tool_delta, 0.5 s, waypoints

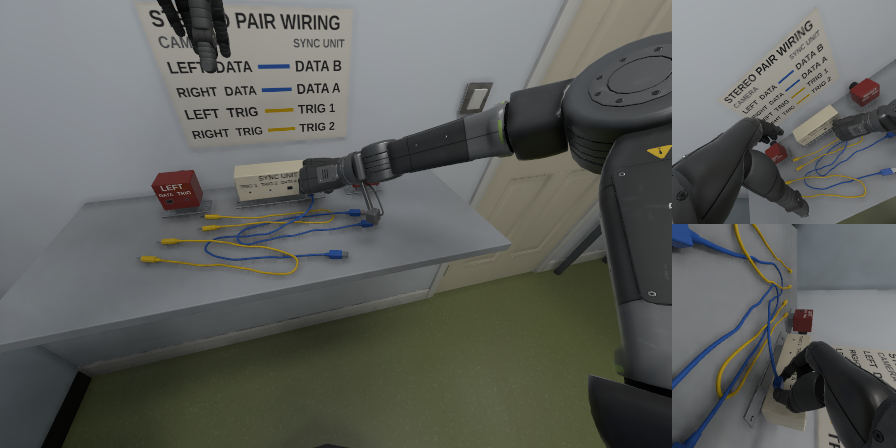R -57 340 524, -27 65 71, -95 -8 -29, 2, tips 14 35 125, 16 60 126, 7 45 63, -10 43 56, -22 42 51. L -143 37 351, 0 100 0, 25 0 -97, 96, tips 15 12 123, 21 -106 124, 4 -106 125, -13 -107 122, -28 -104 102. Base. Camera 396, 2 65 76, 100 -2 0

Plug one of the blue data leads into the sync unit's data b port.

R496499505500500500498t501522492i504479492r500500500l500500500 L500499501 B500500500
